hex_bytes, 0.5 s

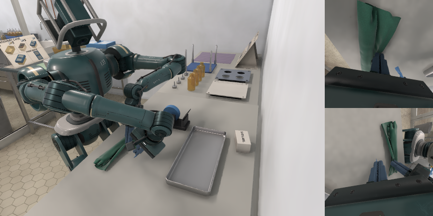R -115 495 593, -48 79 39, -67 -61 41, 2. L -166 529 700, -16 93 -34, 85 -5 -53, 2. Base. Camera 1440, -2 48 88, 100 5 0

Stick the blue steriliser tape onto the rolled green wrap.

7F08BC91E70A83A818F85800800800800800800F85800800800
